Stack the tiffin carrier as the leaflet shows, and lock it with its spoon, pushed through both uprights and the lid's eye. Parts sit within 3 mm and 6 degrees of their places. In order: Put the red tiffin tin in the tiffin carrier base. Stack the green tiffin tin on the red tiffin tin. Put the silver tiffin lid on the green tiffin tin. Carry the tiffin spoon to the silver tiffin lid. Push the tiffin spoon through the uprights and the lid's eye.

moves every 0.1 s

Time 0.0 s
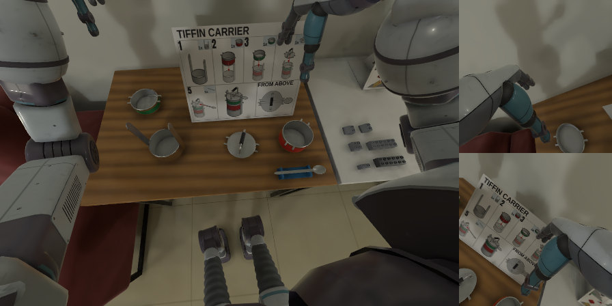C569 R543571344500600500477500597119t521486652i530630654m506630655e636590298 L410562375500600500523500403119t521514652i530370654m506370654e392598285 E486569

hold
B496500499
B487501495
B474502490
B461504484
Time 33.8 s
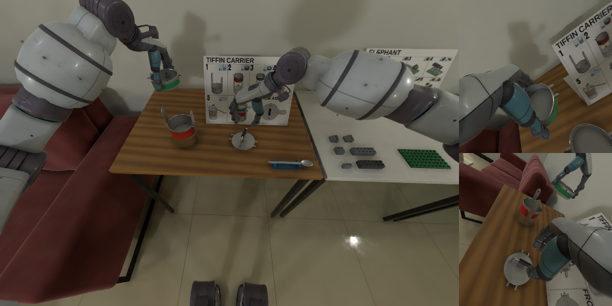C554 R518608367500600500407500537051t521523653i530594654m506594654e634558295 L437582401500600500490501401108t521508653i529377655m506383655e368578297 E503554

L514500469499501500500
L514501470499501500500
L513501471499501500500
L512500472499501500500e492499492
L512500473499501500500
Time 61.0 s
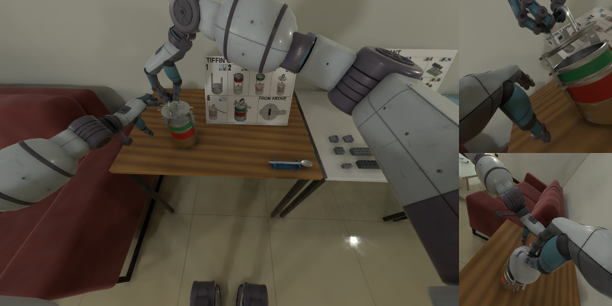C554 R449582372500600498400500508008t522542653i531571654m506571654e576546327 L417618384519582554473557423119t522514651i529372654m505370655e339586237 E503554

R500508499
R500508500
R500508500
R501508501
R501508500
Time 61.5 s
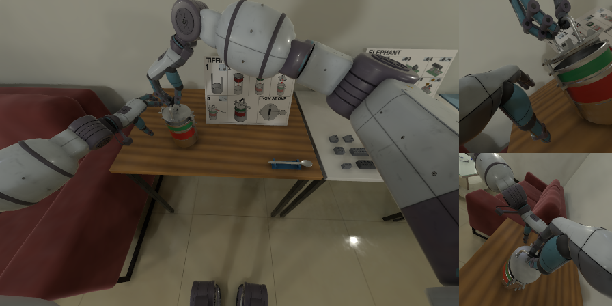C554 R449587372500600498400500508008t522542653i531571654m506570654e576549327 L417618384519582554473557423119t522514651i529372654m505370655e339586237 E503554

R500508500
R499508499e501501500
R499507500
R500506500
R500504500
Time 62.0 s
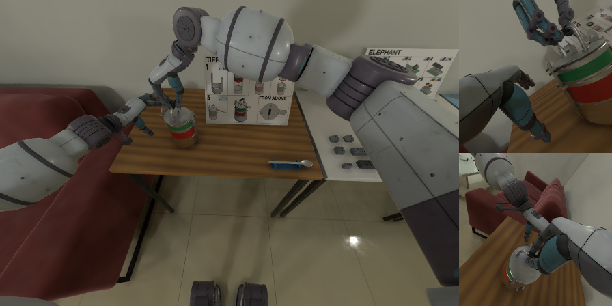C554 R449590371500600498400500508008t522542653i531571654m506570654e576550327 L417618384519582554473557423119t522514651i529372654m505370655e339585237 E503554

R500504500
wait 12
Rt501515495i499491497m500494498
Rt500506498i499496499m500498499
Rt500499500i500501500m501500500
Rm500501500
hold
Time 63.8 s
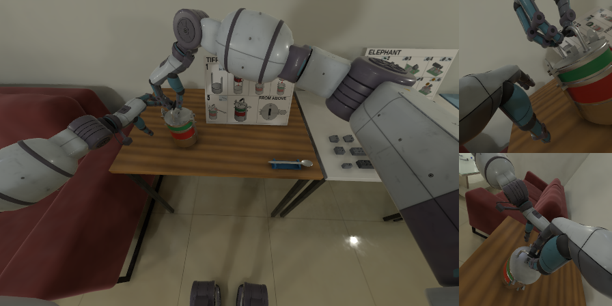C554 R449591372500600498400500508012t522540653i531572654m506571654e576550327 L417618384519582554473557423119t522514651i529372654m505370655e339586237 E503554

Rt500499500i500501500m500501500
Rt500498500i500502500m500503500
Rt500494500i500507500m500507500
Rt500492500i500510500m500511500
Rt500490500i499512500m500512500
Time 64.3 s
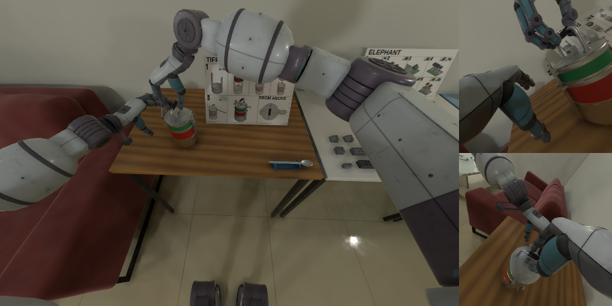C554 R449591372500600498400500508027t522533653i531581654m506581654e576550327 L417618384519582554473557423119t522514651i529372654m505370655e339586237 E503554

Rt500489500i499512500m500512500
Ri499509500m500509500
Rt500496500
hold
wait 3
R500494499
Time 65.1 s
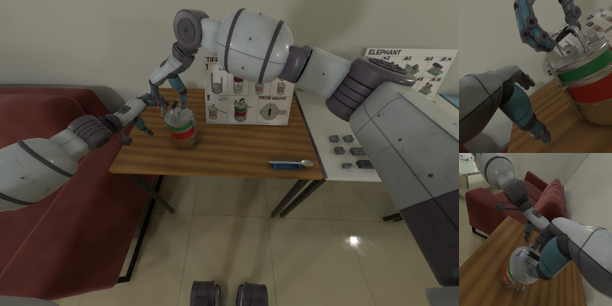C554 R449591372500600498400500508047t522524653i530592654m506591654e576550327 L417618384519582554473557423119t522514651i529372654m505370655e339586237 E503554

R500488499501500500500
R500482500
R500481500
R500478500
R501477500500501500500e501484501
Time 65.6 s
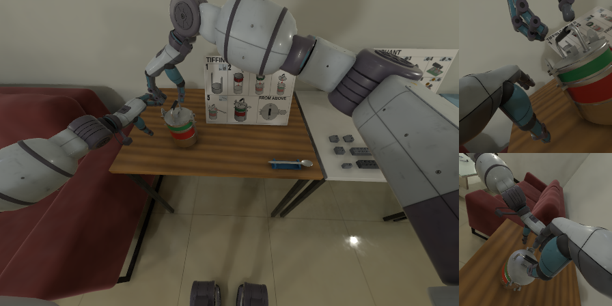C554 R449582371500600499400500508047t522524653i530592654m506591654e576546327 L417618384519582554473558423119t522514651i529372654m505370655e339586237 E503554

R503479499501502500500
R508483498501503500500
R514490496500504500500
R521495496500506500500
R526500495500508500500
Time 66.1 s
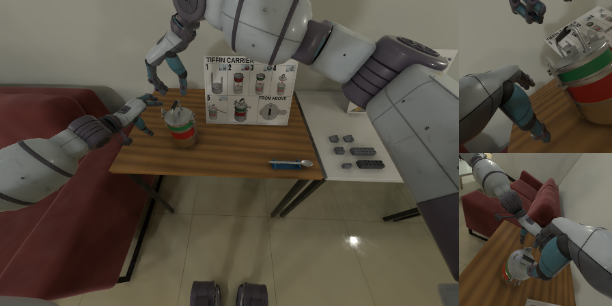C554 R454575370500600500401500514047t522524653i530592654m506591654e582542326 L417618384519582554473558423119t522514651i529372654m505370655e339586237 E503554

R528502495500509500500
R529503494499509500500e531498490
R530503494499509500500e532496489
R532503494500509500500
R532503494500510500500
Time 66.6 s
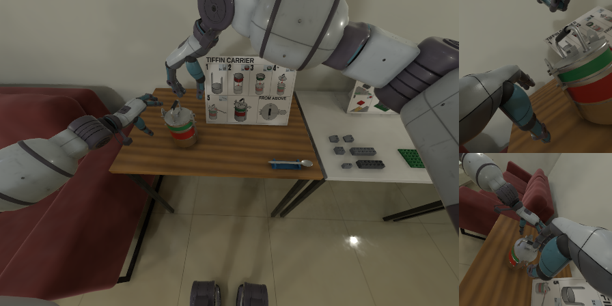C554 R469576367500600500405500530047t522524653i530592654m506591654e599541321 L417618384519582554473558423119t522514651i529372654m505370655e339586237 E503554

R532502493500510500500
R533502491499510499500
R534502492499510499500e532496483
R535502493500511500500e533496481
R536503493500511500500e532498480
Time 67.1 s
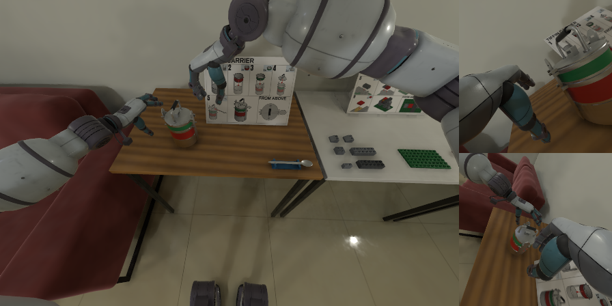C554 R486578363500600500412499548047t522524653i530592654m506591654e616540312 L417618384519582554473558423119t522514651i529372654m505370655e339586237 E503554

R536504492499511500500e532500479
R535502492499511499500
R535502492500511499500
R536502492500511500500
R537504492500512500500
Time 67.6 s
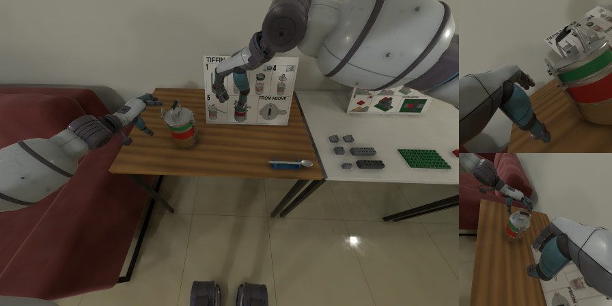C554 R505579359499600500423499564047t522524653i530592654m506591654e631541300 L417618384519582554474558423119t522514651i529372654m505370655e339586237 E503554

R537507491500512499500e527499475
R535510490500512499500e525499475
R534512489499511500500e525502473
R533513488499511500500e524504473
R533514488500512500500e522504473
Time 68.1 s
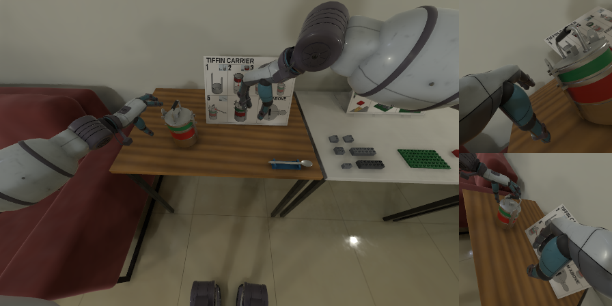C554 R523584353499600500439500579047t522524653i530592654m506591654e645542286 L417618384519582554473558423119t522514651i529372654m505370655e339586237 E503554

R533514489500512499500
R533514489500511499500
R533515489500511499500
R534515488500511500500
R534514488499511500500e518501469
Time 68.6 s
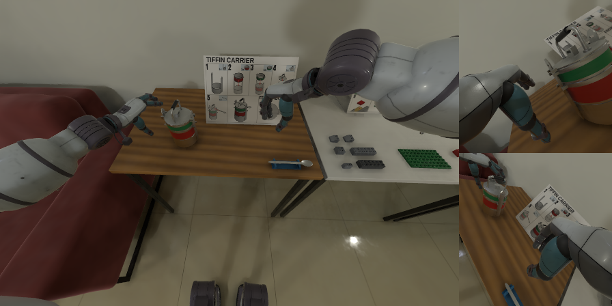C554 R540591347500600501456499590047t522524653i530592654m506591654e655544271 L417618384519582554473558423119t522514651i529372654m505370655e339585237 E503554

R533515488499511500500e516500470
R532515489500511499500e515500471
R531517489500511499500
R530515491500511500500
R529514491500510500500
